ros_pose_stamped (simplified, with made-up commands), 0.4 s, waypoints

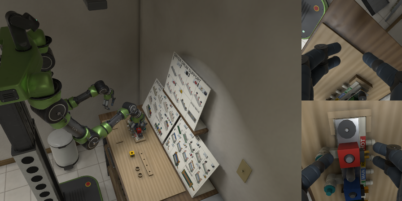R 580 11 81, -5 -2 -100, -100 -2 5, 59, tips 0 -37 145, 12 39 146, -12 39 147. L 446 279 126, -1 0 -100, 83 56 -1, 33, tips 0 25 145, 12 -24 147, -12 -24 147. Base. Camera 172 -1090 1353, 31 70 -65, 92 -38 4
right_pose: {position: {x: 0.5801, y: 0.0111, z: 0.0814}, orientation: {x: 0.713, y: -0.701, z: -0.010, w: 0.023}}
right_gripper: {position: 0.0589}
right_thumb: {thumb_x: 0.0000, thumb_y: -0.0366, thumb_z: 0.1449}
right_index: {index_x: 0.0115, index_y: 0.0393, index_z: 0.1464}
right_middle: {middle_x: -0.0115, middle_y: 0.0395, middle_z: 0.1466}
left_pose: {position: {x: 0.4458, y: 0.2795, z: 0.1258}, orientation: {x: -0.469, y: -0.883, z: 0.003, w: 0.001}}
left_gripper: {position: 0.0325}
left_thumb: {thumb_x: 0.0000, thumb_y: 0.0253, thumb_z: 0.1452}
left_index: {index_x: 0.0115, index_y: -0.0242, index_z: 0.1470}
left_middle: {middle_x: -0.0115, middle_y: -0.0245, middle_z: 0.1469}
base: {forward: 0.0000, left: 0.0000, turn_left: 0.000}

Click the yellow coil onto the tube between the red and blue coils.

right_pose: {position: {x: 0.5761, y: 0.0104, z: 0.0814}, orientation: {x: 0.713, y: -0.701, z: -0.010, w: 0.023}}
right_gripper: {position: 0.0573}
right_thumb: {thumb_x: 0.0000, thumb_y: -0.0372, thumb_z: 0.1449}
right_index: {index_x: 0.0115, index_y: 0.0369, index_z: 0.1464}
right_middle: {middle_x: -0.0115, middle_y: 0.0377, middle_z: 0.1467}
left_pose: {position: {x: 0.4458, y: 0.2794, z: 0.1258}, orientation: {x: -0.469, y: -0.883, z: 0.003, w: 0.001}}
left_gripper: {position: 0.0327}
left_thumb: {thumb_x: 0.0000, thumb_y: 0.0251, thumb_z: 0.1450}
left_index: {index_x: 0.0115, index_y: -0.0240, index_z: 0.1470}
left_middle: {middle_x: -0.0115, middle_y: -0.0244, middle_z: 0.1470}
base: {forward: -0.0001, left: -0.0001, turn_left: 0.000}
